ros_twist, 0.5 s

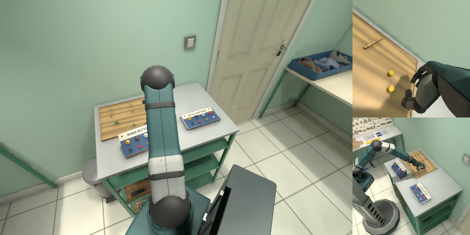R 469 -503 50, 0 0 -100, 62 -79 0, 12, tips 18 28 107, 18 66 108, 6 43 74. Base. Head -60 46. Camera -20 103 748, 35 -60 -72, -87 -50 0

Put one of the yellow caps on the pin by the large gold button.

twist: {linear: {x: 0.084, y: 0.029, z: -0.044}, angular: {x: -0.01, y: -0.01, z: 0.11}}
gripper: {position: 0.012}
thumb: {thumb_x: 0.000, thumb_y: 0.000, thumb_z: 0.000}
index: {index_x: 0.000, index_y: 0.000, index_z: 0.000}
middle: {middle_x: 0.000, middle_y: 0.000, middle_z: 0.000}
cmd_vel: {linear: {x: 0.000, y: 0.000}, angular: {z: 0.000}}
head: {pan: 0.00, tilt: 0.00}
